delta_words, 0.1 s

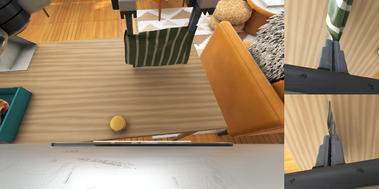R 184 298 437, 0 100 0, 11 0 -99, 2. L -45 294 415, 0 100 0, 12 0 -99, 2. Base. Head 0 63. Camera 521, 0 89 45, 100 0 0

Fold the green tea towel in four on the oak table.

R left 1 up 2 tipaway 0 close 2 L left 1 up 2 cw 1 close 2 B500500500 E501500
